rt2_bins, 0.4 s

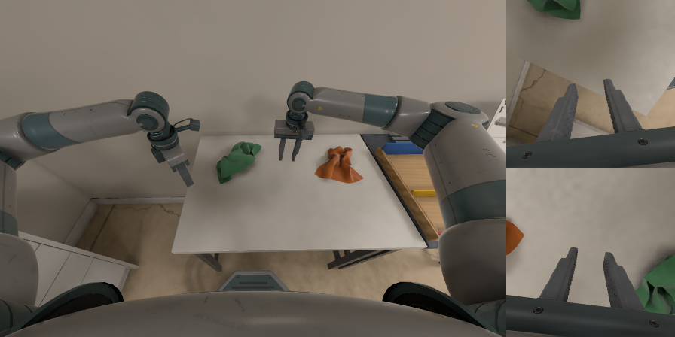R 592 -139 111, 0 0 -100, 7 100 0, 40. L 465 231 149, 0 0 -100, -81 -59 0, 40. Base. Head 0 52. Camera 131 1 630, 61 0 -79, 0 -100 0

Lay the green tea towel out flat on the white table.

0 131 137 123 145 122 116 186 128 128 128 128 128 128 175 128 128 128 128 128
